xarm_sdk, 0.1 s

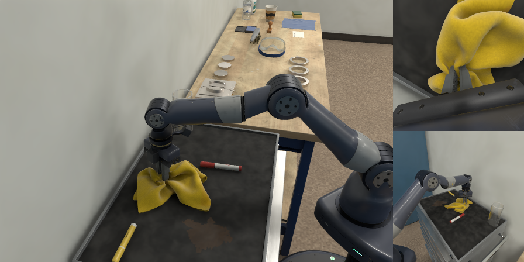R 575 -358 28, 1 1 -100, -28 96 0, 8. Camera 898 396 756, -42 -71 -57, -86 51 0
arm.set_servo_cartesian([575.4, -357.6, 28.1, 179.8, 0.6, -164.0])
arm.set_gripper_position(60)

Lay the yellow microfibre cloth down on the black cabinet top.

arm.set_servo_cartesian([575.2, -357.3, 28.5, 179.8, 0.5, -164.0])
arm.set_gripper_position(354)
